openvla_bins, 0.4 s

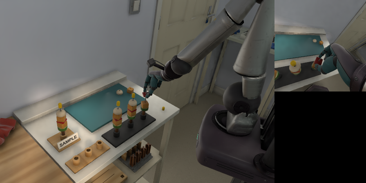R 40 3 1016, -39 81 44, -23 -55 80, 16, tips 15 24 124, 15 67 125, 7 43 71, -10 40 64, -21 40 57. Camera 710, 9 -83 -55

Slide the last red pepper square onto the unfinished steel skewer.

126 142 137 128 128 128 35 128 128 128 128 128 128 128 128 128 128 128 128 128 128 128
